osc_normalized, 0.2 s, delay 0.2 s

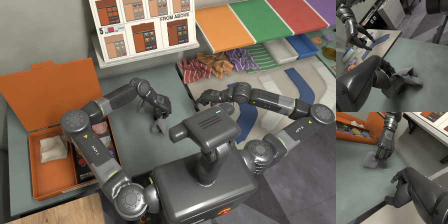R 368 -211 937, -1 18 -98, 76 64 11, 28, tips 15 17 124, 15 76 126, 6 43 74, -10 40 66, -22 40 59. L 416 -20 896, 0 0 -100, 43 90 0, 0, tips 16 -41 123, 21 -56 125, 4 -56 125, -13 -51 122, -28 -52 109. Base. Camera -114 215 1901, 46 -23 -86, -34 -94 7

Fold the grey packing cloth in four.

[0.000, 0.000, 0.000, 0.000, 0.000, 0.000, 0.42, 0.000, 0.000, 0.000, 0.000, 0.000, 0.000, 0.000, 0.000, 0.000, 0.000, 0.000, 0.000, 0.000, 0.000, 0.000, -0.007, -0.046, 0.003, 0.000, 0.000, 0.000, 1.00, 0.000, 0.000, 0.000, 0.000, 0.000, 0.000, 0.000, 0.000, 0.000, 0.000, 0.000, 0.000, 0.000, 0.000, 0.000, 0.000, 0.000, 0.000]
